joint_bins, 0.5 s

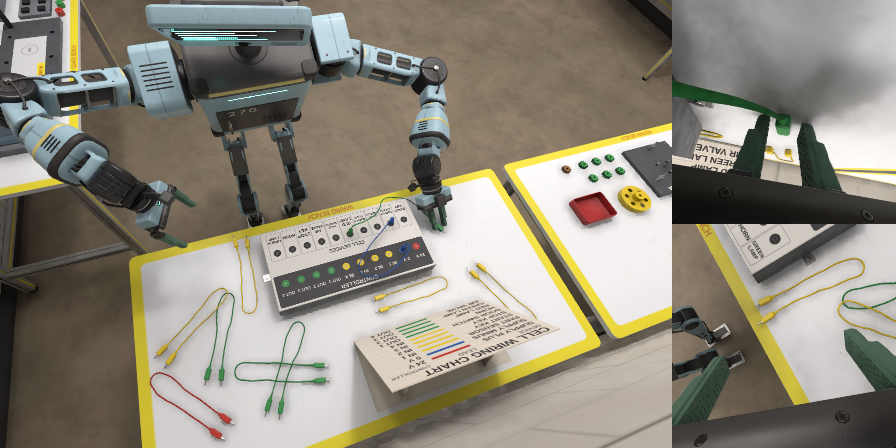R joints -11 117 42 114 125 -58 -37, 473 -271 214, 15 45 -88, 95 -31 0, 110. L joints 89 74 -82 99 -143 40 61, 594 487 17, 71 12 -70, -17 99 0, 28. Torso joints 386. Base. Camera 988 -89 1056, -42 20 -88, 32 95 7

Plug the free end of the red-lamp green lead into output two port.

128 128 128 128 128 128 128 255 128 128 128 128 128 128 128 0 128 128 128 128
